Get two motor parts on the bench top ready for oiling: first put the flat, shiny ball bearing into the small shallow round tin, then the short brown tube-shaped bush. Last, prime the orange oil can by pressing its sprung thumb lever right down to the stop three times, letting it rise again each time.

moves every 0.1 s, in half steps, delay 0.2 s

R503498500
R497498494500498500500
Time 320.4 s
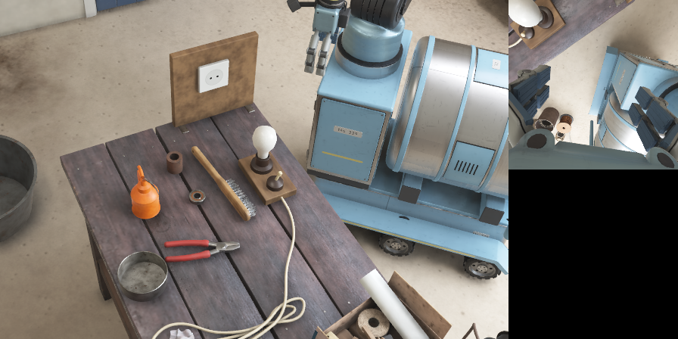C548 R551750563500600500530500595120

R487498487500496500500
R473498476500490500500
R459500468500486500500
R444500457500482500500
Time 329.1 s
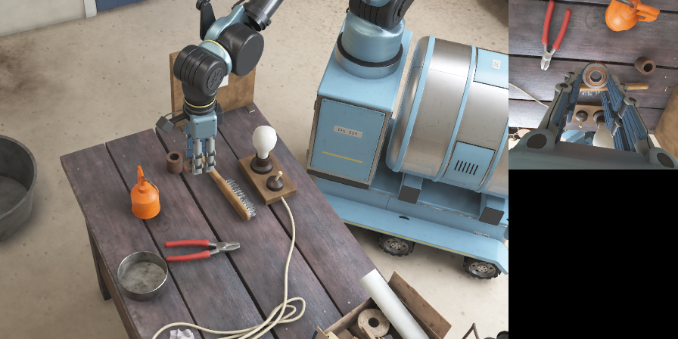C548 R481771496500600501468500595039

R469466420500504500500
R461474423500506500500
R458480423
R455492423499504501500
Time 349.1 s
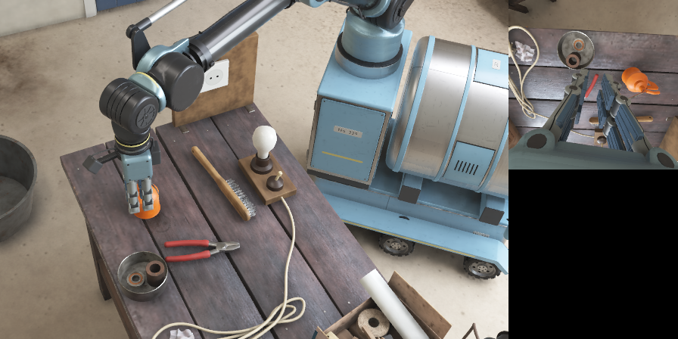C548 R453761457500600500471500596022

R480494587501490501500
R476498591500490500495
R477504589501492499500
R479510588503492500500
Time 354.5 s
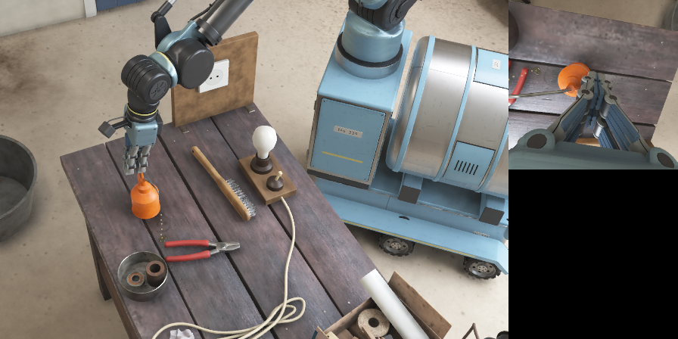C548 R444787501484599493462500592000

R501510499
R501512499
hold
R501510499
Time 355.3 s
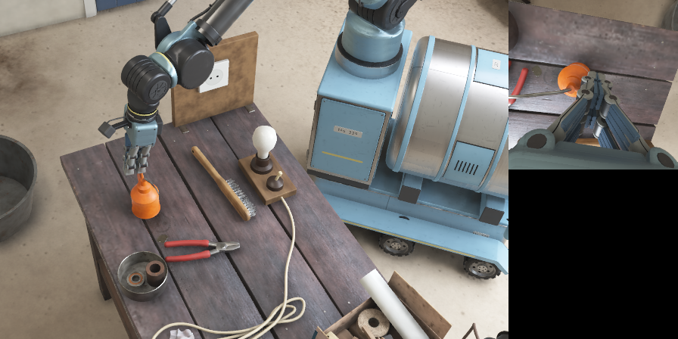C548 R444787501484599493462500592000

R500490500
R500484500
R500484500
R500484500
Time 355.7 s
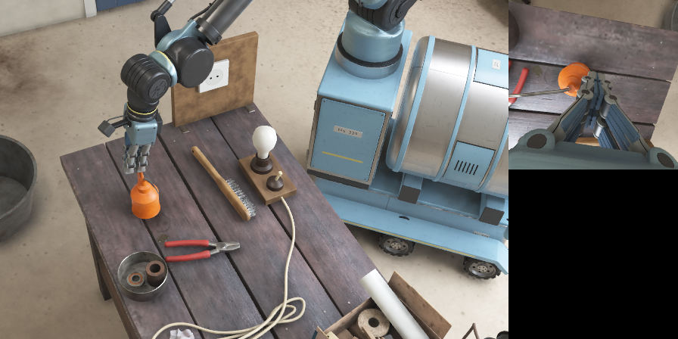C548 R443786501485599493462500592000

R500490500
hold
hold
R501504499
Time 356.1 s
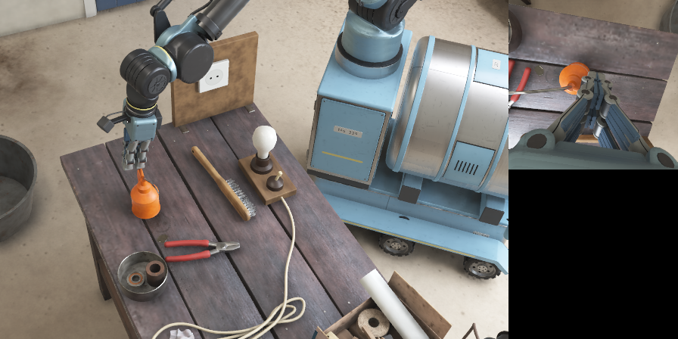C548 R443783501484599493462500592000

R503510497
R503514497
R503516497
R501516499
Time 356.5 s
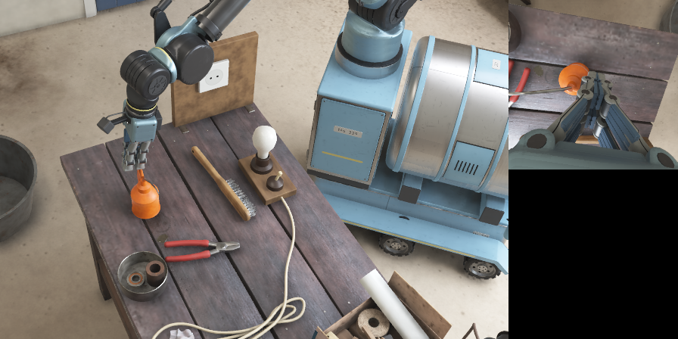C548 R443784501484599494462500592000

R503514500
R503512500
R503512500
R503512500
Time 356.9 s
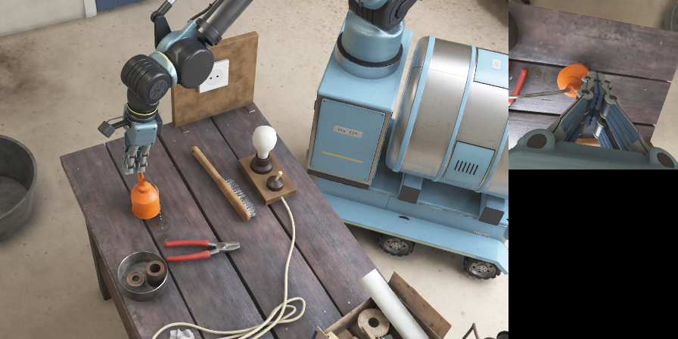C548 R443787501484599493462500592000

hold
hold
R503504500
R501496499
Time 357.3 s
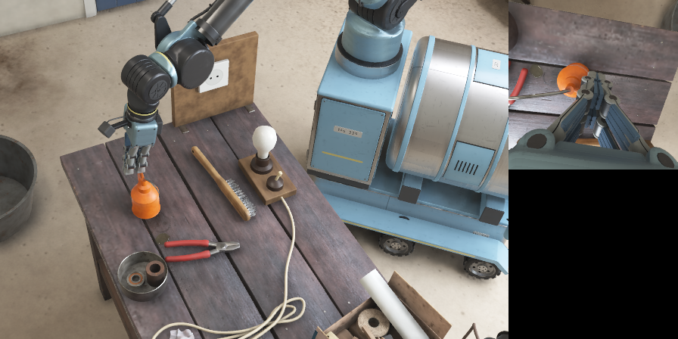C548 R443787501484599493462500592000

R501490499
R503484500
R503482500
R501482499
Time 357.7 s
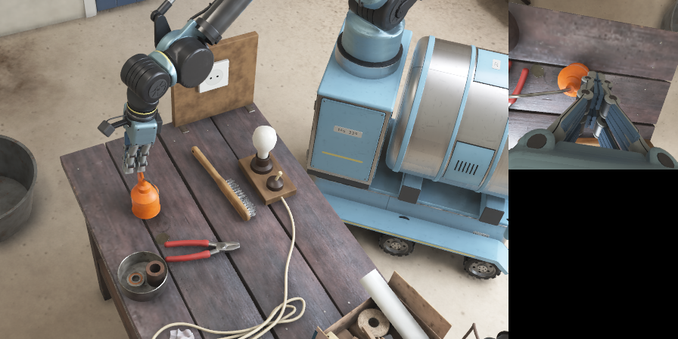C548 R443786501484599493462500592000

hold
hold
hold
R503504500
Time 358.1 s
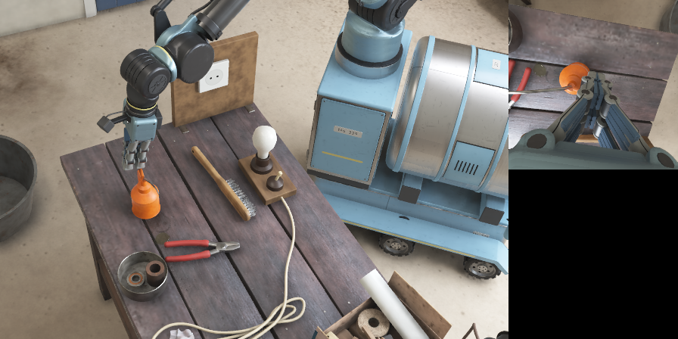C548 R443783501484599493462500592000

R503512500
R503514500
R503514500
R503514500
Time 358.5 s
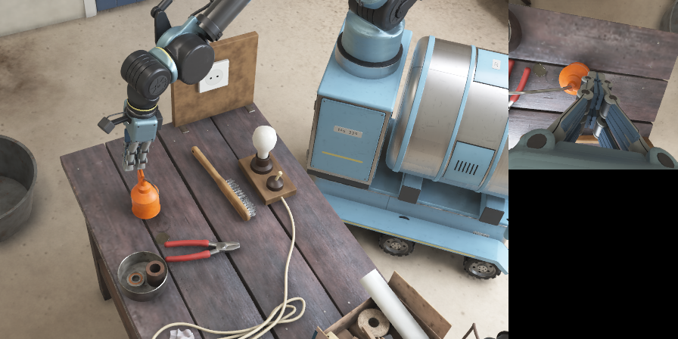C548 R444784501484599493462500592000

R501516499
R501514499
R500512500
R500512500
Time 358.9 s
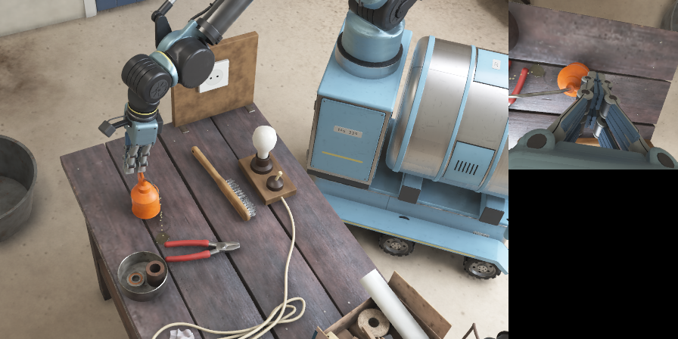C548 R444787501484598493462500592000

hold
hold
R501504499
R503496497
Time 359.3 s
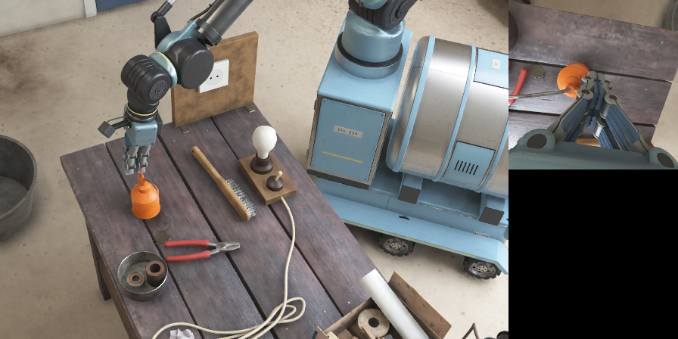C548 R443787501484599493462500592000

R501484499
R503470500
R501450501501500499500
R501430504503500497500
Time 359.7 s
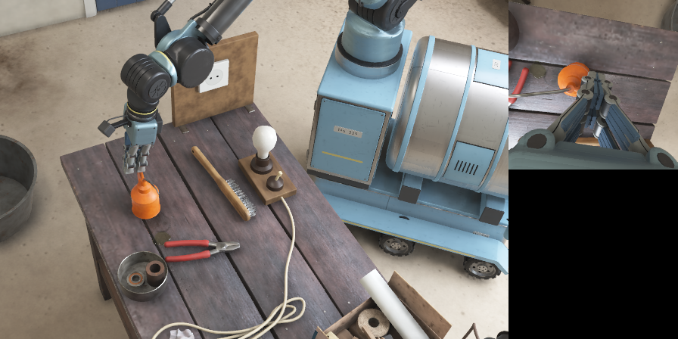C548 R443785501484599493462500592000

R509418506503502494500
R520416508503500494515
R528418511503500494500
R537424514503500494540
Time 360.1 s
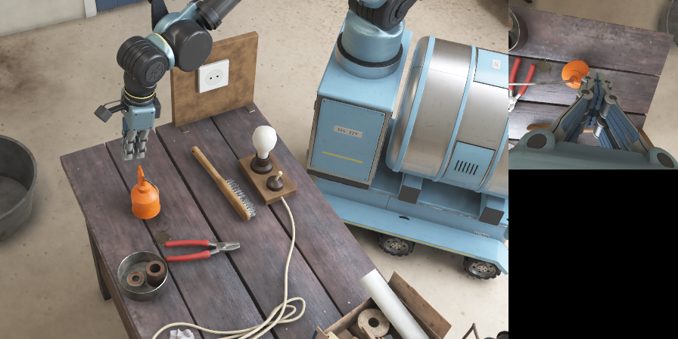C548 R444773502487599495462500592000

R546434516501500493525
R555444518501500493531
R561454520503500494500
R567462520503500494534
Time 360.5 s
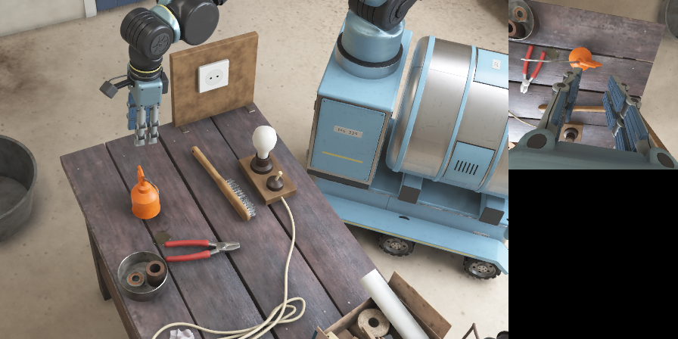C548 R449759504490599497462499592043

R572472523504500493500
R577476524504500493537
R568480522503500494500
R555484520503500494500
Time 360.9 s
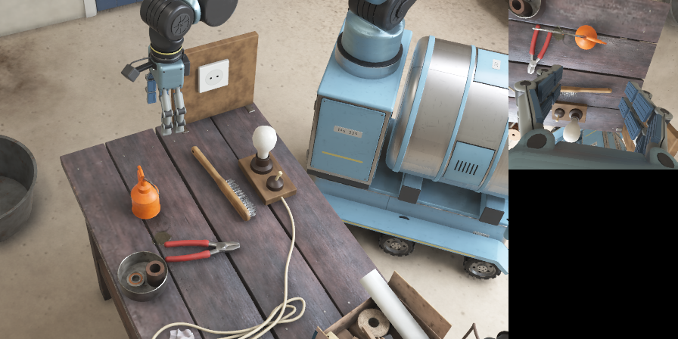C548 R464750509495600499462500592094

R540490514
R528492511501500496500
R516494504
hold
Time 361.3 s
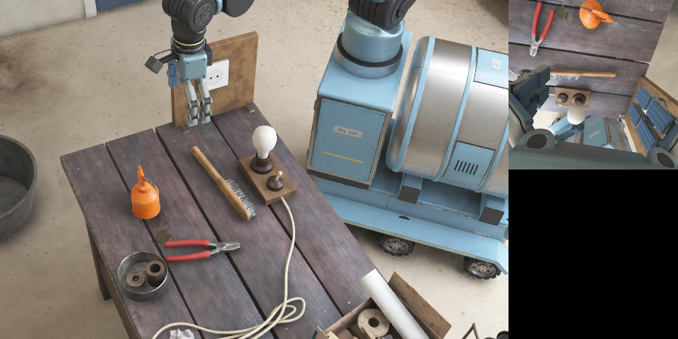C548 R475747514499600500462499592120

R503498500
hold
hold
hold
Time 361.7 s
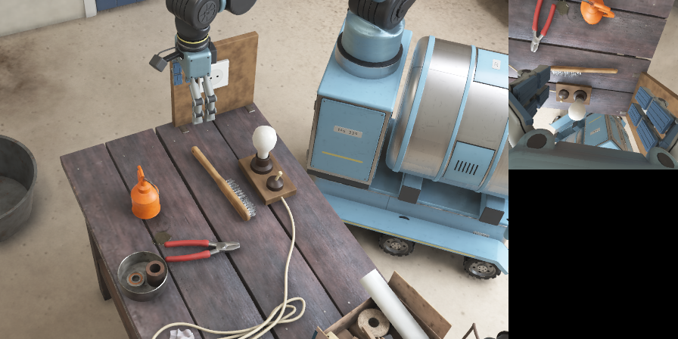C548 R477747514500600500462500592120

hold
hold
hold
hold
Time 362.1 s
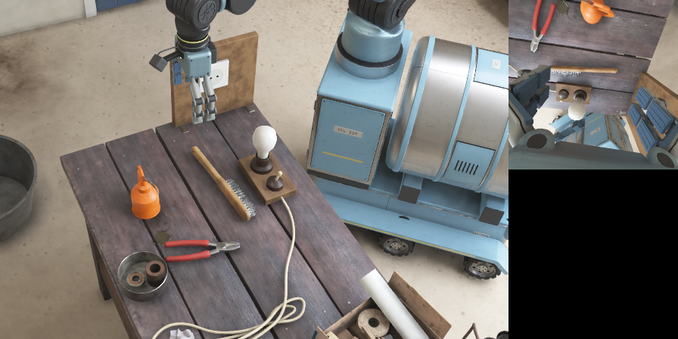C548 R477747515500600500462500592120

hold
hold
hold
R501498499
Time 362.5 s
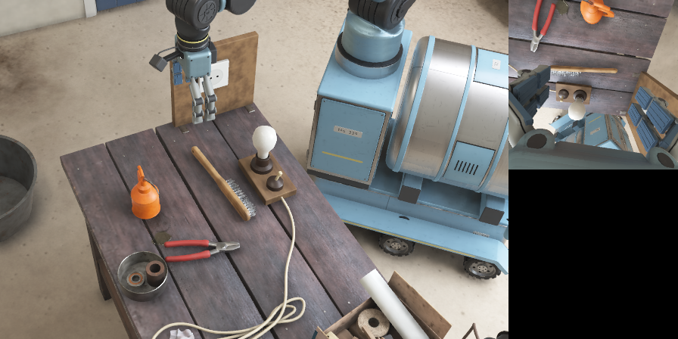C548 R477747515500600500462500592120

hold
hold
hold
hold
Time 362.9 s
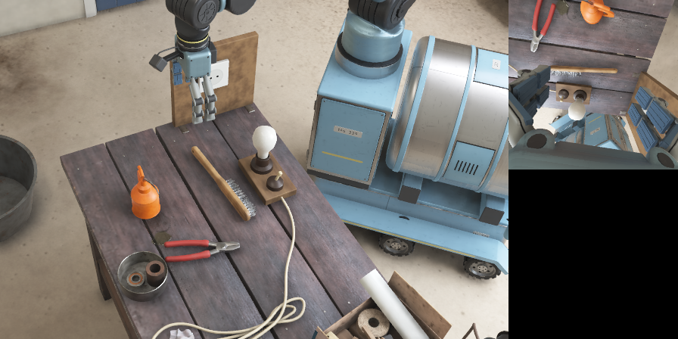C548 R477747515500600500462500592120

hold
hold
hold
hold
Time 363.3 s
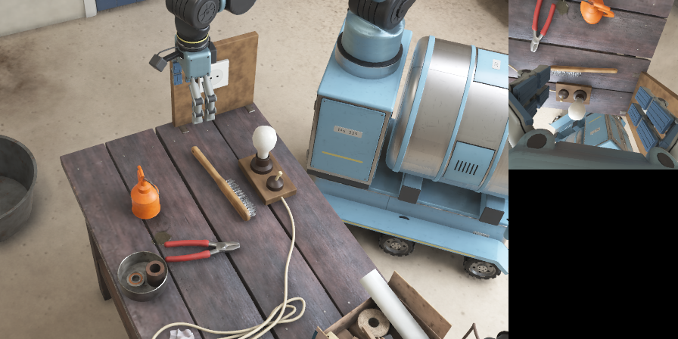C548 R477746515500600500462500592120

done
